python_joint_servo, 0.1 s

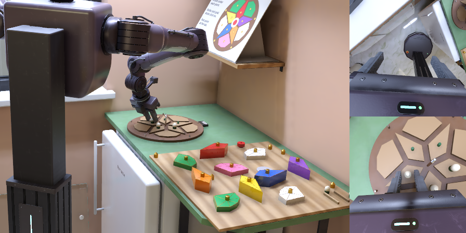R joints 81 28 -110 92 -60 -42 -9, 556 -143 40, 51 -18 -84, -33 -94 0, 28. L joints -9 139 43 124 -77 54 154, 358 218 415, 0 0 -100, 0 -100 0, 110. Torso joints 841. Base. Camera -1447 -763 755, 92 24 -32, 27 -96 5
right.servo_j([1.406, 0.492, -1.924, 1.613, -1.053, -0.731, -0.159])
right.gripper.move(0.028)
left.servo_j([-0.149, 2.422, 0.754, 2.163, -1.339, 0.936, 2.690])
left.gripper.move(0.110)
torso.move(0.841)
base.move(0.000, 0.000, 0.000)

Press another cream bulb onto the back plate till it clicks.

right.servo_j([1.427, 0.502, -1.901, 1.642, -1.103, -0.723, -0.134])
